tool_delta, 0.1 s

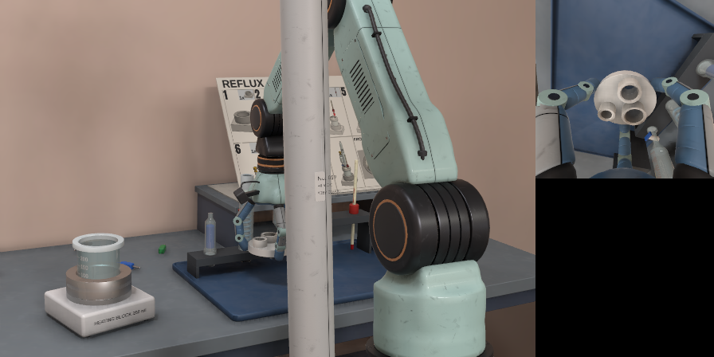R 17 442 1423, 0 100 0, -34 0 94, 80, tips 0 -47 146, 42 24 146, -42 24 146. Base. Camera 1403, 1 21 98, 100 -3 0

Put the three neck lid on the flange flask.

R520492480500500492485t500515497i479488496m521490496 B500500500
